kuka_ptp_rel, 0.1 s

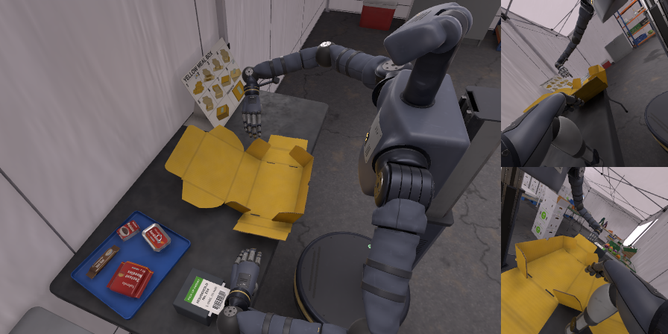R joints 74 50 -89 68 141 -81 -94, 512 -240 903, -17 28 -94, -18 93 31, 96, tips 15 -12 123, 21 106 124, 4 106 126, -12 107 121, -27 101 104. L joints 2 57 -11 84 123 -83 -98, 390 328 823, 2 -47 -88, -4 88 -47, 96, tips 15 12 123, 21 -106 124, 4 -107 125, -13 -107 122, -28 -104 102. Torso joints 695. Base. Camera 272 733 1759, 19 -65 -73, -97 -25 -3

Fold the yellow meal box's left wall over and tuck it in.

R: PTP_REL {A1 -0.34, A2 -0.59, A3 -0.11, A4 -0.85, A5 0.20, A6 -0.54, A7 0.27}
R: SET_thumb({thumb_x 0.8, thumb_y 5.7, thumb_z 2.1})
R: SET_index({index_x 0.1, index_y -5.3, index_z 1.4})
R: SET_middle({middle_x -0.5, middle_y -2.4, middle_z -0.2})
R: SET_ring({ring_x -0.1, ring_y -3.8, ring_z -0.1})
R: SET_little({little_x 0.7, little_y -6.2, little_z 4.1})
L: PTP_REL {A1 0.05, A2 -0.02, A3 -0.03, A4 -0.03, A5 -0.02, A6 -0.02, A7 0.02}
